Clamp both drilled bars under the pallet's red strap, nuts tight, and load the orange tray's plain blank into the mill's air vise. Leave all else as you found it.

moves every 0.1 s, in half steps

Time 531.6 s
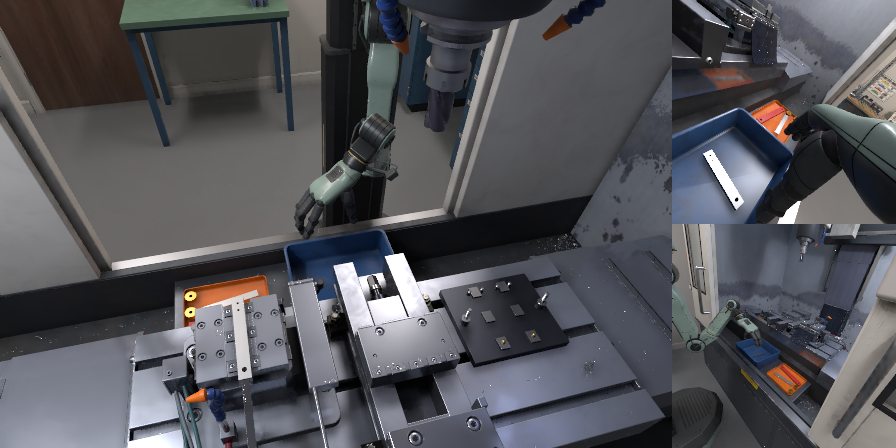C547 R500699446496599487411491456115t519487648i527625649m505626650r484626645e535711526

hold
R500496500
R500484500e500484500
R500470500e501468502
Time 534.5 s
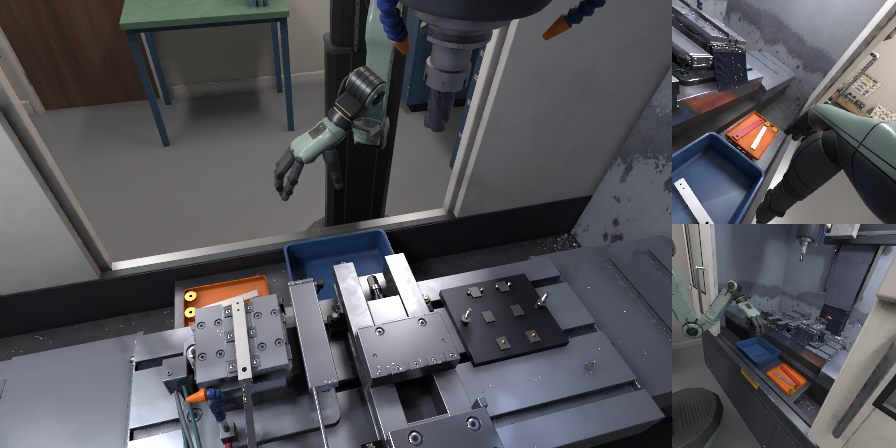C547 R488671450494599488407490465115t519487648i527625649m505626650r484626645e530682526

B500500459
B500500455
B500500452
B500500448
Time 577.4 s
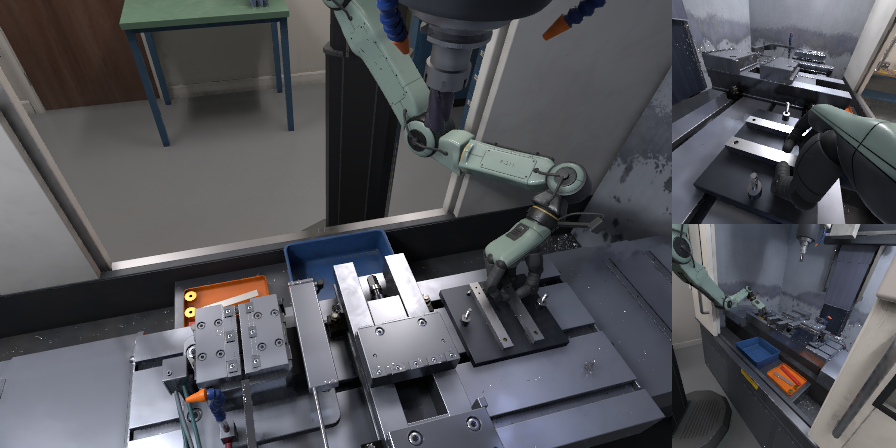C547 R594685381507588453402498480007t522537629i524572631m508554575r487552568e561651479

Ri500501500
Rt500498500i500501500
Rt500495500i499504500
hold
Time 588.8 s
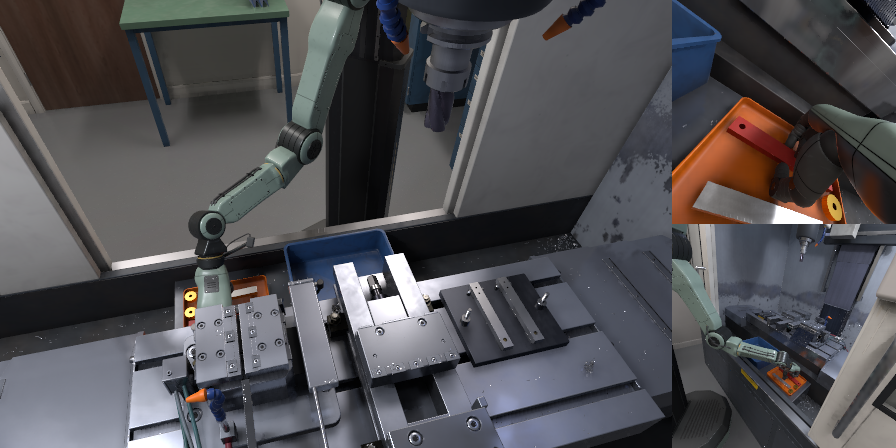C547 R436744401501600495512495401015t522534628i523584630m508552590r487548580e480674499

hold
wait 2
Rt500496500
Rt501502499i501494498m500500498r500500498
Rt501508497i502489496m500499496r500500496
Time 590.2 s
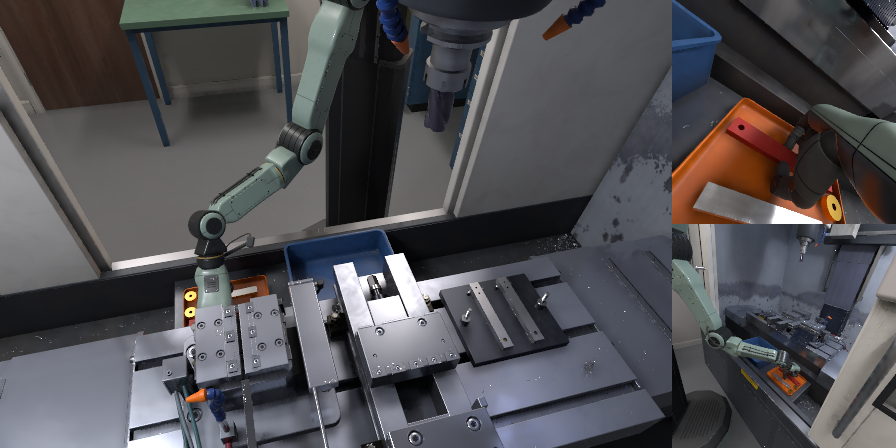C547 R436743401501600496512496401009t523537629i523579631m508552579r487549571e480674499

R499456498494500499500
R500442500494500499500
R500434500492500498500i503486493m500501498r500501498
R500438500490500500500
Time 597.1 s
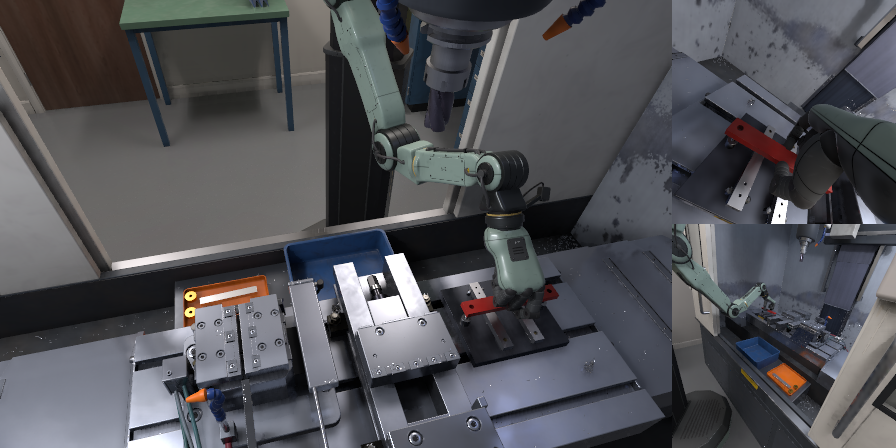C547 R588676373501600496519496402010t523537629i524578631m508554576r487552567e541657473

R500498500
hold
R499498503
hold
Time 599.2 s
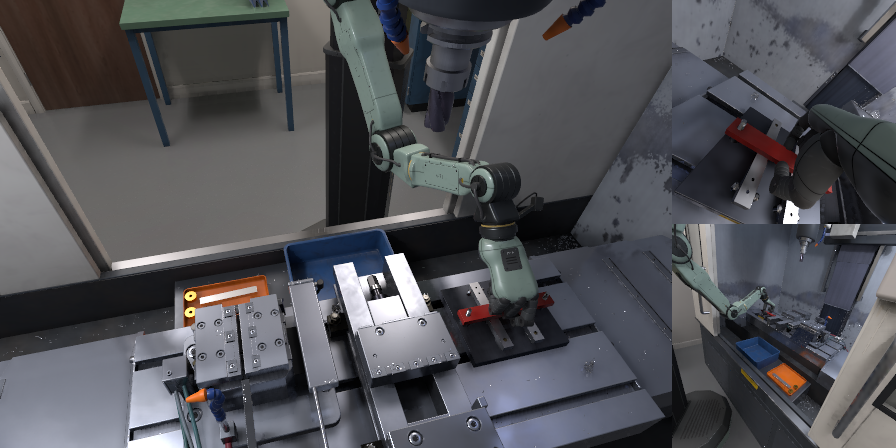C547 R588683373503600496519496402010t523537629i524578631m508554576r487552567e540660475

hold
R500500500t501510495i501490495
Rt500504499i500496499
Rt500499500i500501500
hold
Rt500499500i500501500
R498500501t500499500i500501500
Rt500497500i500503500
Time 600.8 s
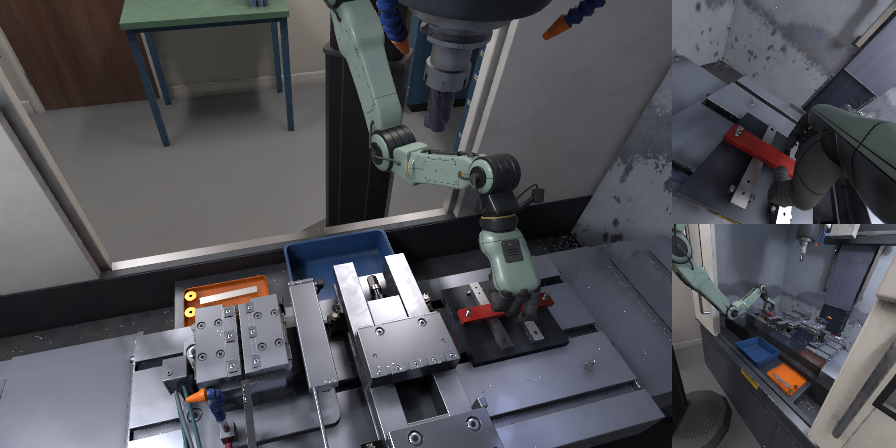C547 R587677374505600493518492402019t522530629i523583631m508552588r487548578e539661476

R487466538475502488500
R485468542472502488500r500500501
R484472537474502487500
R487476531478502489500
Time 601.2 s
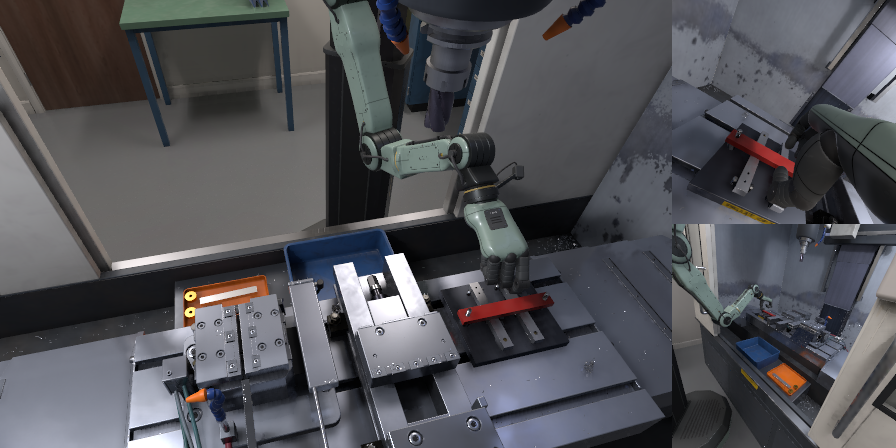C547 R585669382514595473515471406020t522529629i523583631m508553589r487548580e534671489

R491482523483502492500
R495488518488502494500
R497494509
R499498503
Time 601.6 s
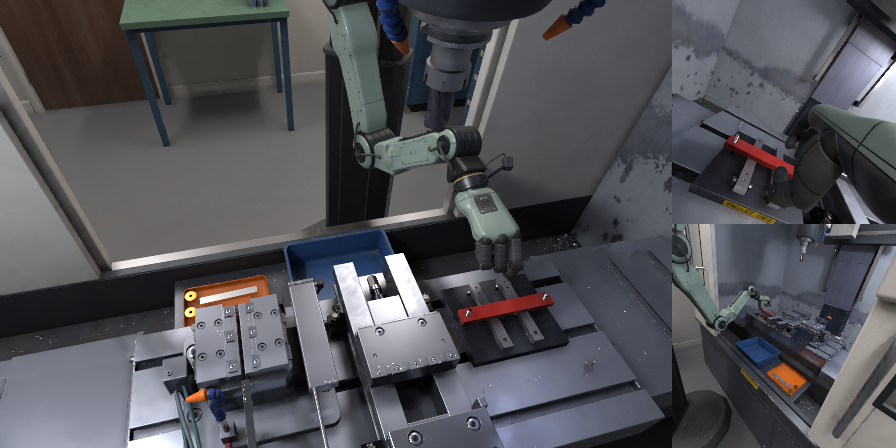C547 R584666385518591464513461409020t522529629i523583631m508553589r487548580e531675495

hold
hold
hold
hold
Rt500499501i500502502m500500501
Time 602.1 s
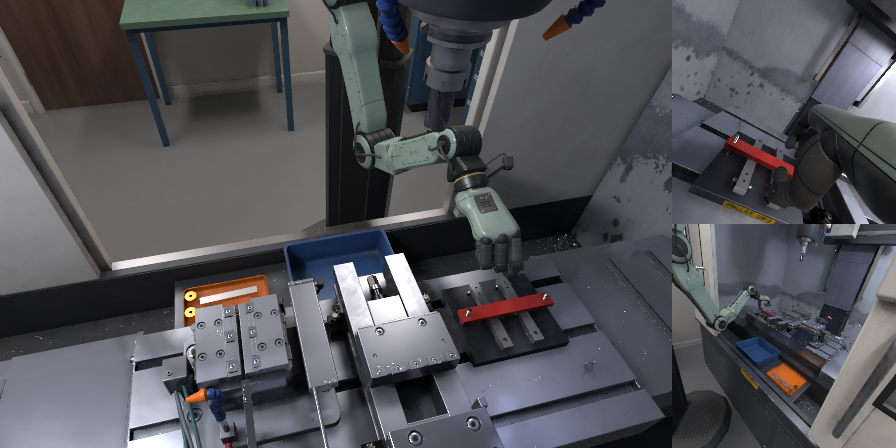C547 R584666385518591464513461409020t522529629i523583631m508553589r487548580e531674495

Rt501493510i500510512m499501514
Rt501480519i501525519m498512537
Rt501469518i505534515m499545554
Rt498468508i506525506m501562544
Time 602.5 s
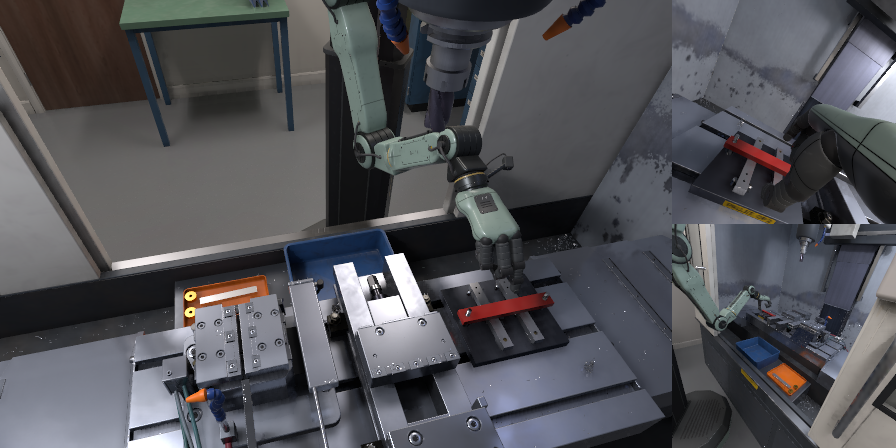C547 R584666385518592464513461409061t523509648i524611650m506567630r487548580e531674495

Rt497480500i507511500m502551520
Rt497490498i504505499m502532503
Rm501515499
hold
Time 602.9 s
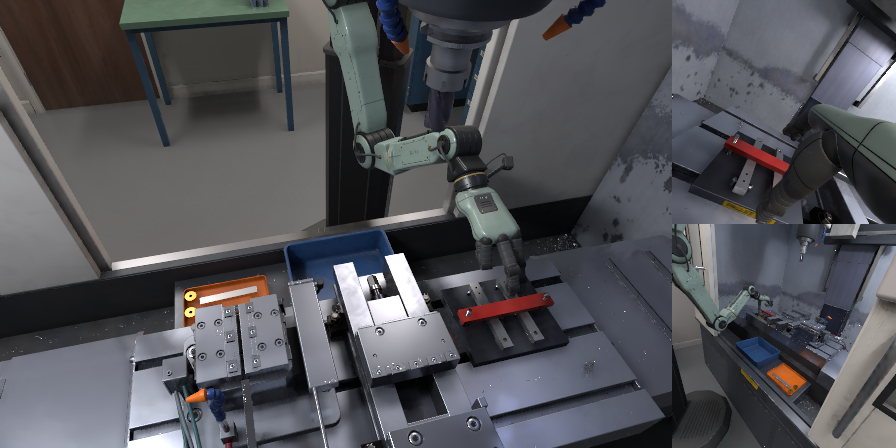C547 R584666385518591464513461409115t520488648i530623650m508624650r487548580e531674495

R497498509497500499500t499504501i500497500m500493500
R491492526492500496500t499508501i500494500m500488500
R481484547487500495500t500511501i501492500m500488500
R469480568483500492500t500511500i501493499m500491500
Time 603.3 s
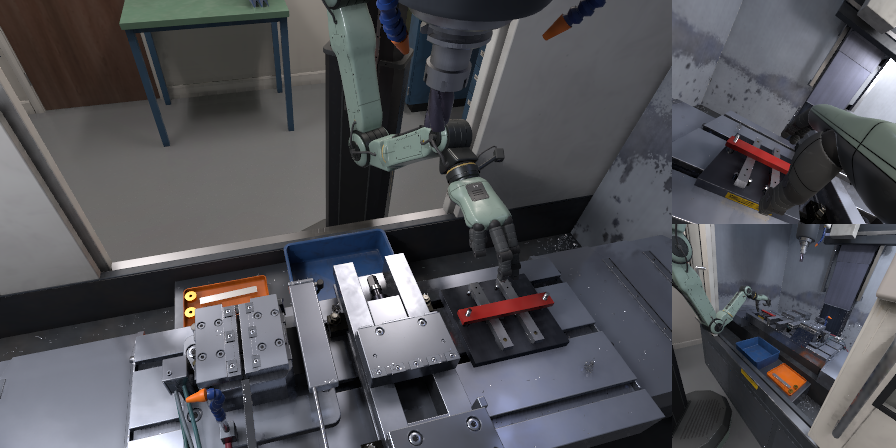C547 R581663393521588457512454412097t520497649i531614651m508613650r487548580e528678501

R450480576483500492500t500510500i500493499m500491500
R431484572483500497500t500510500i500491500m500490500
R416492558487500502500t500510500i500490500m500489500
R405504541492500506500t500511500i500490500m500489500
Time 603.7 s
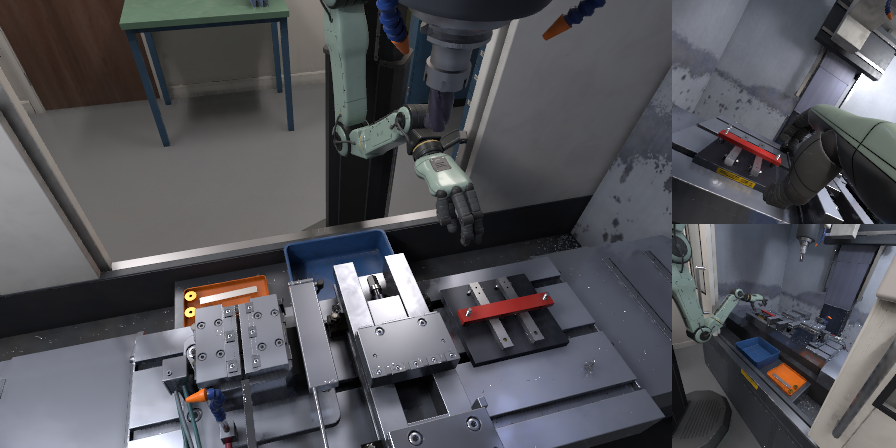C547 R565660407522582447511444418072t520510649i531603650m508600650r487548580e517684520

R398512524497498509500t500510500i500490500m500489500
R395516514502498513500t500509500i500490500m500489500
R395518507503500515500t500509500i500489500m500495500
R397518505503500515500t500509500i500494500m500495500
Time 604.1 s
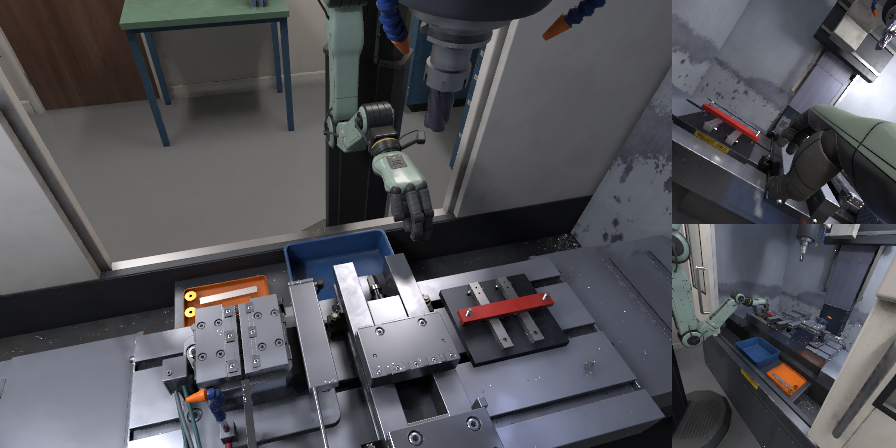C547 R542664410515584447517445418048t520522649i531589650m508589650r487548580e510685530

R397518505503500515500t500503500i500494500m500496500
R395518507503500515500t500503500i500496500
R395518507503500515500t500502499i500497499
R397518505503500515500t500509498i500495499m500496499r500500498
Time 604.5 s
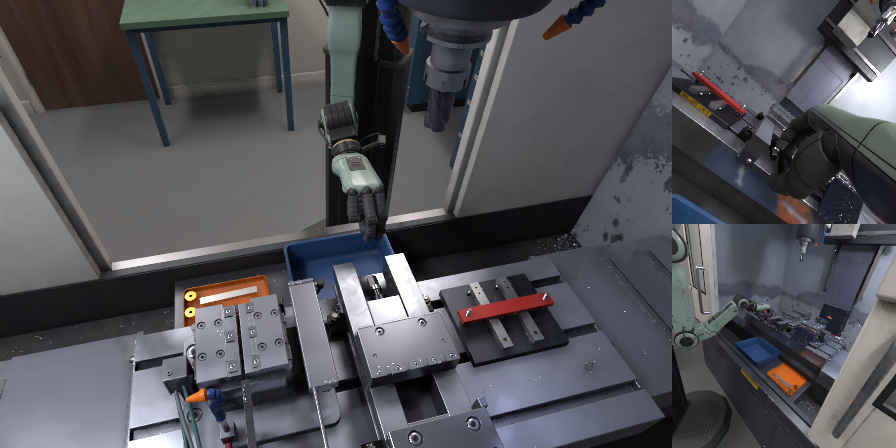C547 R518667413506586449524449417039t520527648i531584650m508585650r487548580e509685534

R399520504503500515500t500502500i500499500m500500499r500500501
R397524503505500514500t500503500i500498500m500498499r500500499
R396526501505502511500t500497501i500502501m500502501r500500501
R397528498507502510500i500502500
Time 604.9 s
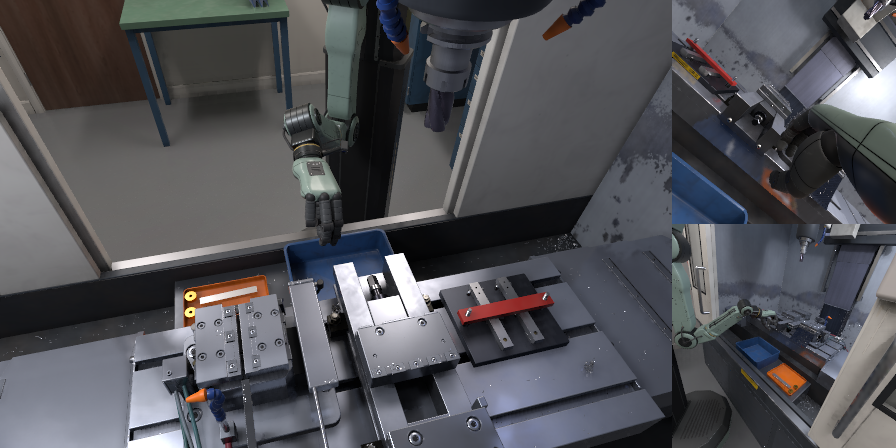C547 R495673414499587451528454416036t520529648i531584650m508584650r487548579e508685532

R398532497508502509500
R400534496509502506500
R401536493509500503500
R401538490509500503500
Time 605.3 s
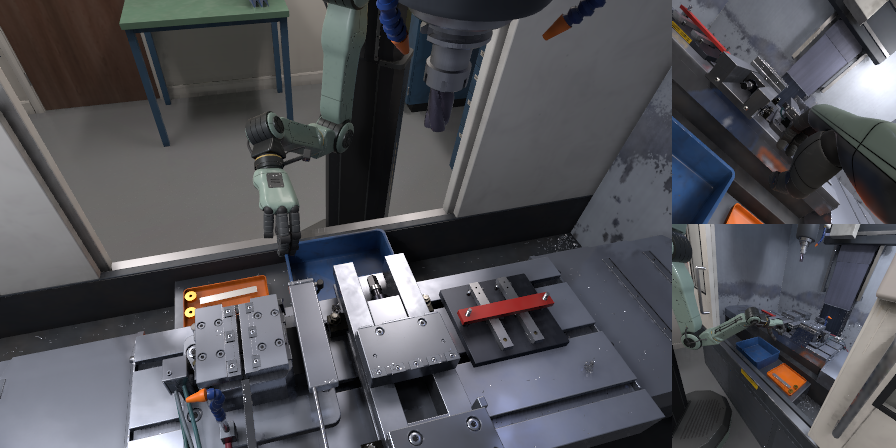C547 R475680413497590456530459414038t520528649i531585650m508585650r487548580e503684525

R401542490511502502500
R403544489512502499500
R403544486513502498500
R405546485515502497500
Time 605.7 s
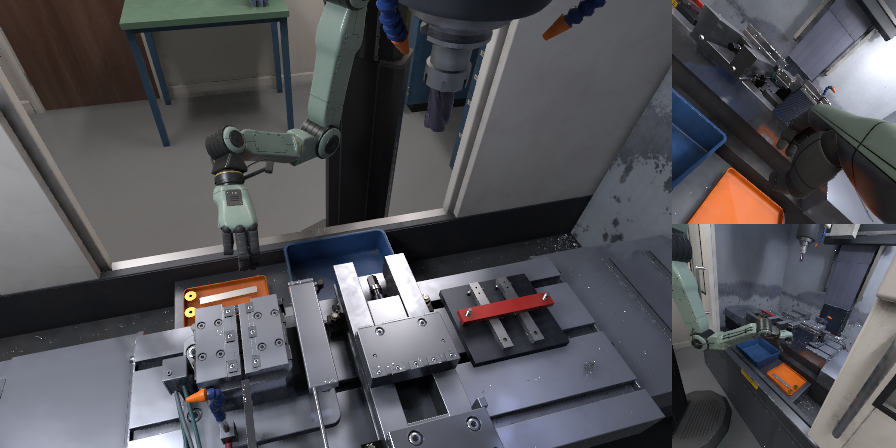C547 R450691411498594466529468410038t520528649i531585650m508585650r487548580e492682516

R405546485514502495500
R405546485512502496500
R405546485513500498500
R405548485513500498500
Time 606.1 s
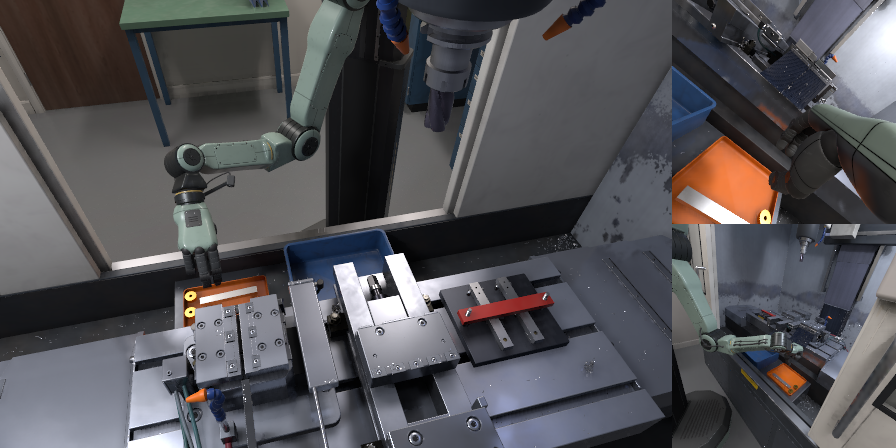C547 R429702408502597475528476407038t520528649i531585650m508585650r487548580e478676506

R410548486513500498500
R420548487513500498500
R430550487514502500500
R449560489519502504500
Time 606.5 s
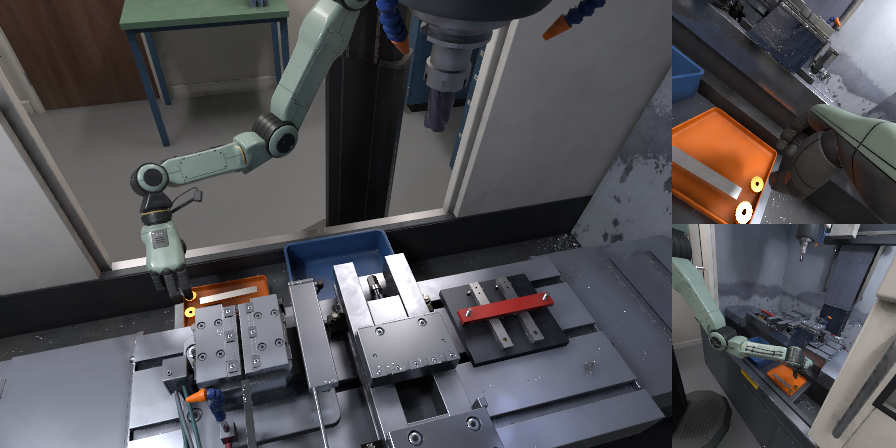C547 R412714407504599487527486405038t520528649i531585650m508585650r487548580e464667497

R469568490522500507500
R487558492520500508500
R497540495515500507500
R503520498
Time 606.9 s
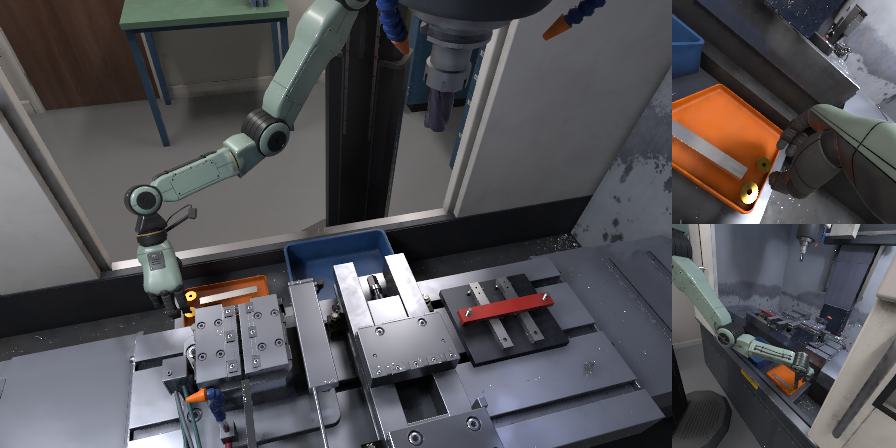C547 R409725406501600500528500404038t520528649i531585650m508585650r487548580e459660490

hold
hold
hold
hold
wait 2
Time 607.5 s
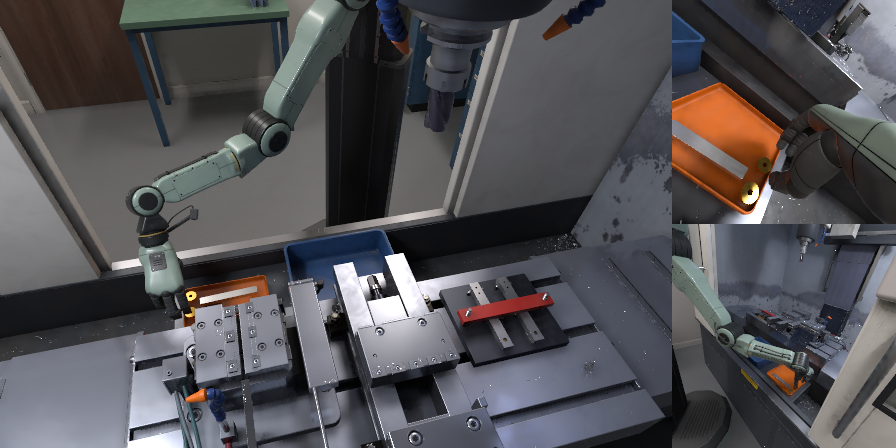C547 R409725406500600500528500404038t520528649i531585650m508585650r487548580e459661491

R501500497
hold
R500500500
hold
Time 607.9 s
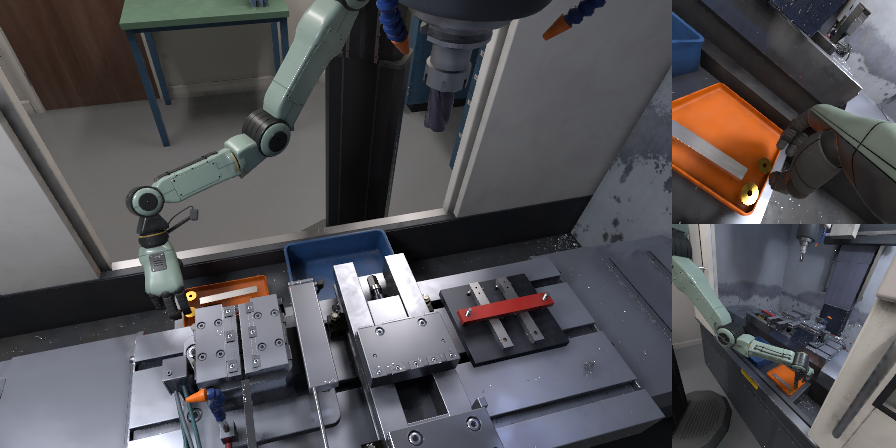C547 R409726405500600500528500404038t520528649i531585650m508585650r487548580e459661490

hold
R507508500
R519522499
R526538499
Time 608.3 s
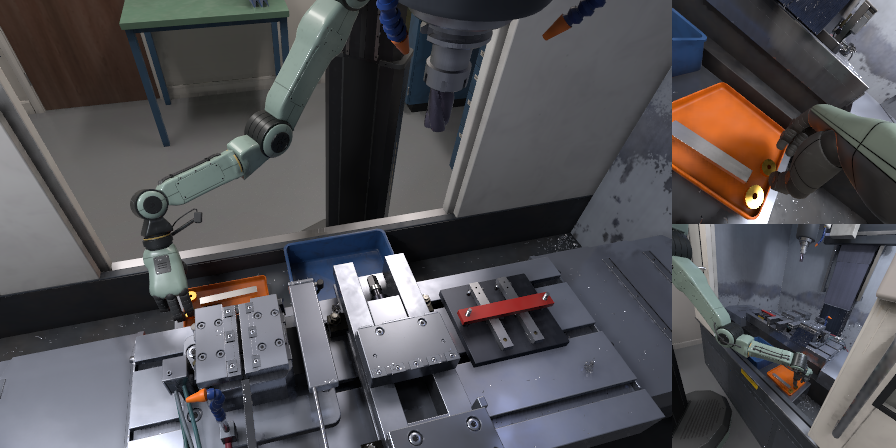C547 R412729405500600500528500404038t520528649i531585650m508585650r487548580e461662491

R526548499
R517546500
R507534500
R500520500500496500500
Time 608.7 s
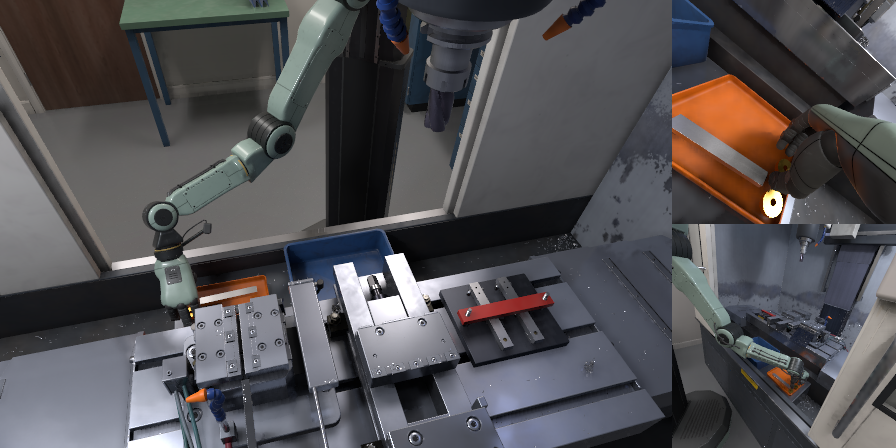C547 R415738405500600500529500404038t520528649i531585650m508585650r487548580e462663491

R497506499500492500500
R496500498500488500500
R497500499500488500500
R496498498500488500500
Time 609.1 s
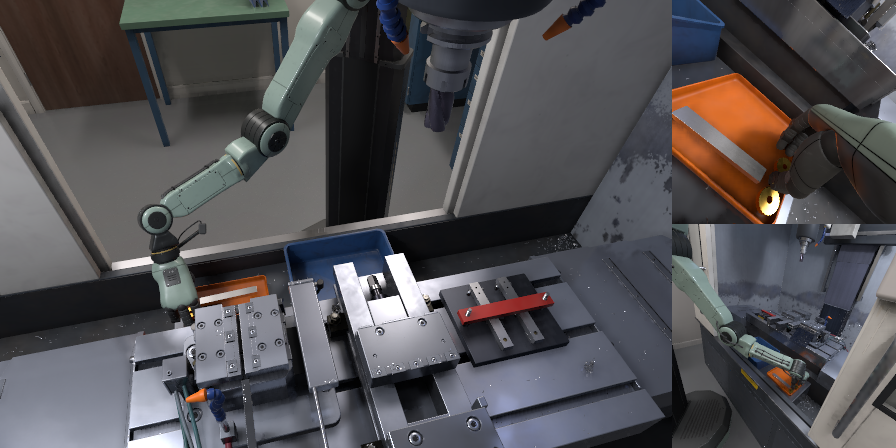C547 R414738405500600500536500407038t520528649i531585650m508585650r487548580e459659488

R497500499500490500500
R497498499500492500500
R500500500500496500500
hold
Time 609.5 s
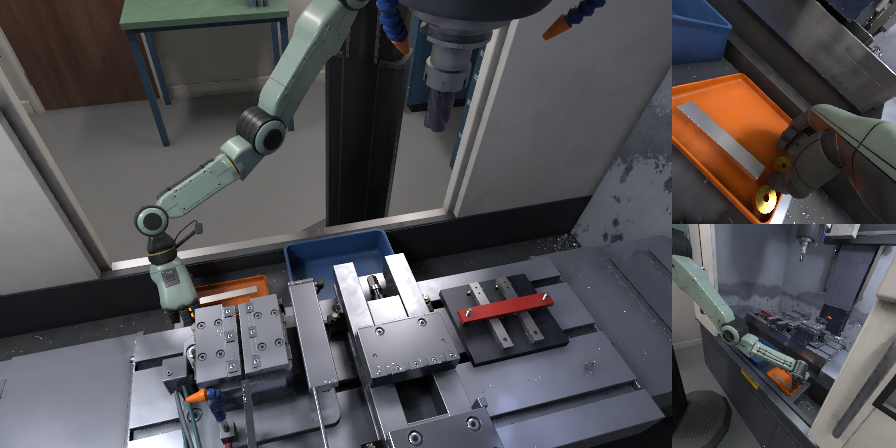C547 R414738405500600500541500409038t520527649i531585650m508585650r487548580e457656486

R500500500
Rt500501500m500499500
Rt500504500i500497500m500496500
Rt500506500i500495500m500494500
Rm500494500
Rt500505500i500495500m500494500
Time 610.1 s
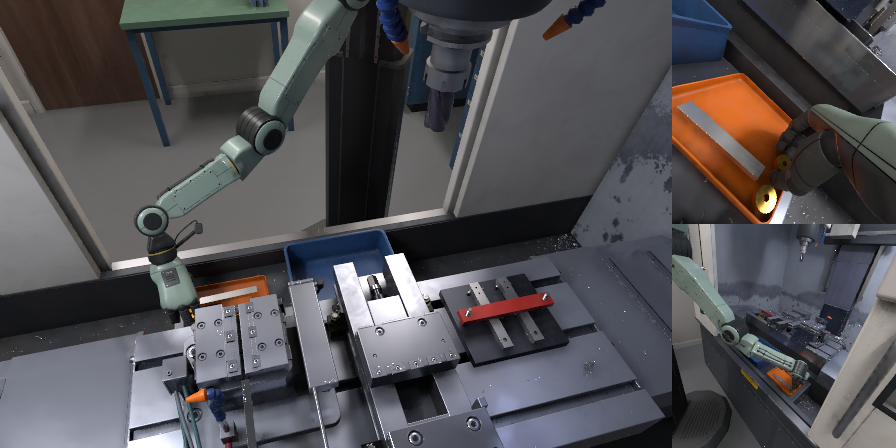C547 R414738405500600500541500409030t520532649i531581650m508580650r487548580e457656486

Rt500504500i500495500m500494500
Rt500499500i500495500m500499499
Ri500495500m500500499
Ri500495500
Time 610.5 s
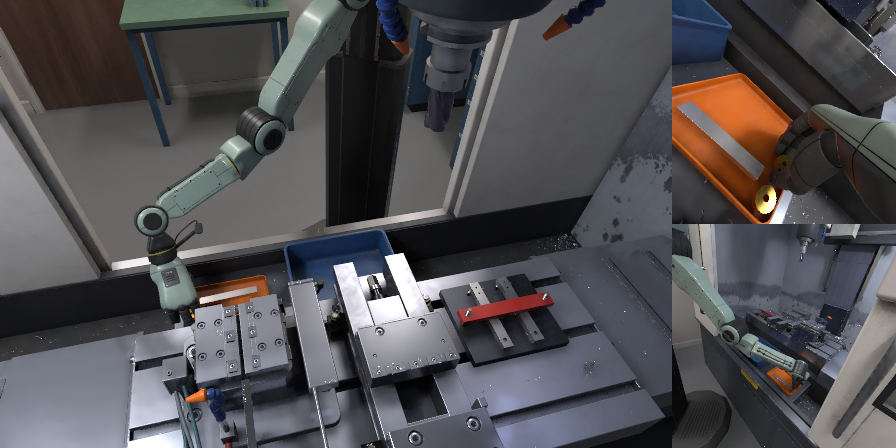C547 R414738405500600500541500409025t520532649i531575650m508578650r487548580e457656486

Ri500495500
Ri500495500
Ri500495500
R500490500i500494500
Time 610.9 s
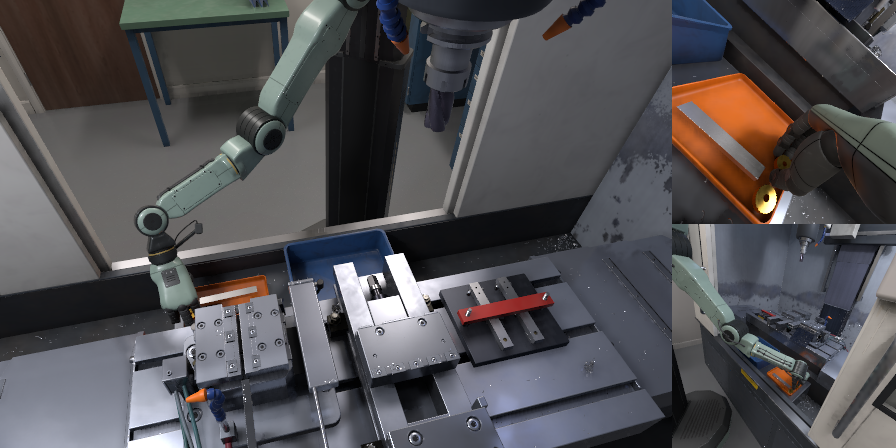C547 R414738405500600500541500409023t520531649i531569650m508578650r487548580e457656486

R500476500t500506499i499499499m500498499
R500458500497496499500t500509498i499499499m500497499r500500497
R499440503493490497500r500500496
R498436504491484494500i500499499m500498499
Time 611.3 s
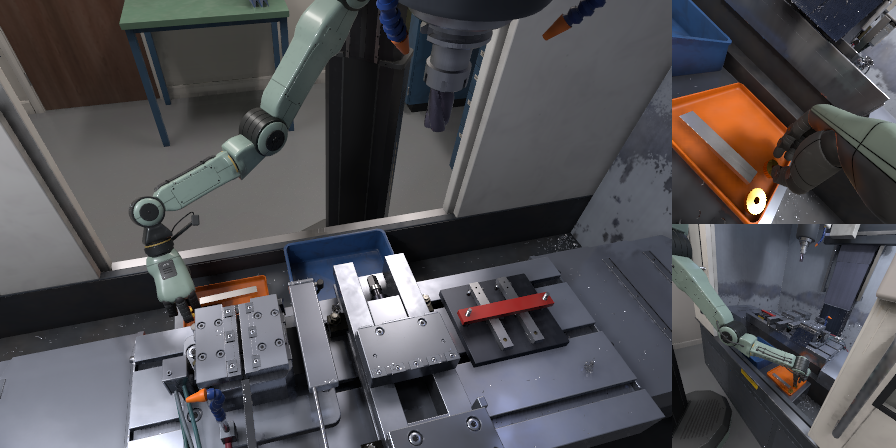C547 R414729405501600497544497410013t520539647i530567650m508575649r487548577e458658488

R497440502490480492500t500503500i500498500m500498500r500500497
R497450502490482492500t500499502m500498501r500500504
R499464503493488493500t499500501i500498501m500497501
R500478500497494495500t500502501i500496501m500496501r500500504
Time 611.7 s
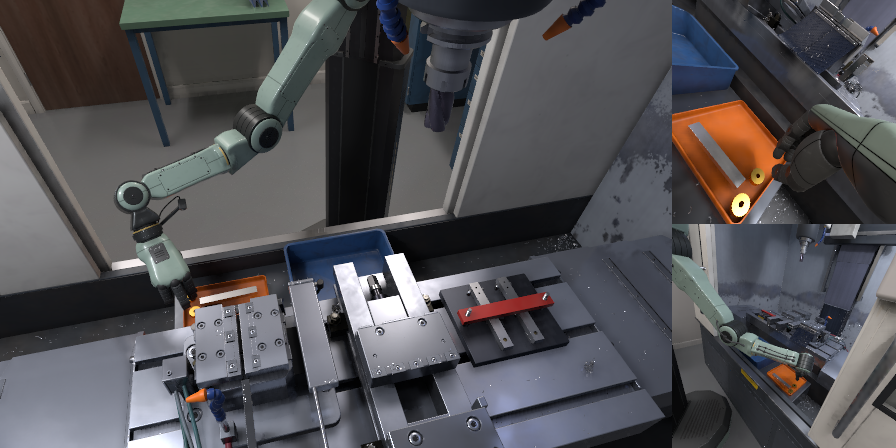C547 R414718405506599490555489417010t520539649i530565650m508573650r487548579e454656488

R500490500499496498500t500505500m500495500
Rt500505500m500495500
Rt500505500i500499499m500495500
Rt500502500i500501499m500498500
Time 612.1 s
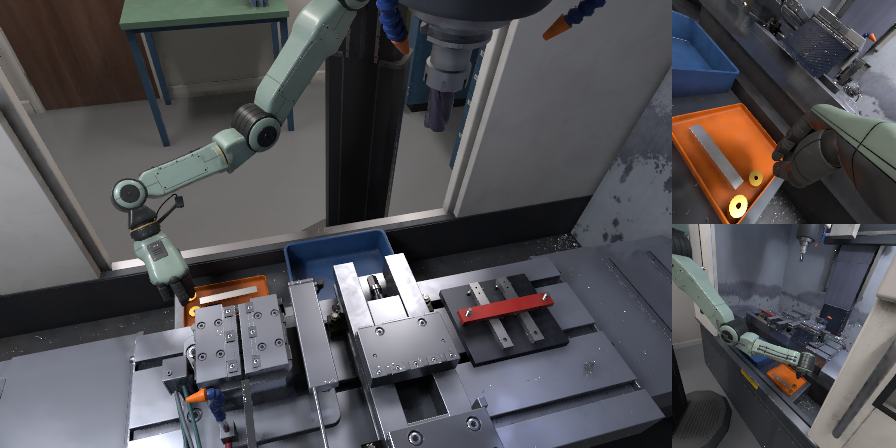C547 R414717405507599490556488418000t520545649i530561650m508566650r487548580e454655488

R501510502503500501500t500497500i501512501m500504500
R503526501505500504500t500493500i501514501m500508500
R506540501507498507500t500490500i500513500m500511500
R507552503510496508500t500489500i500510499m500511500
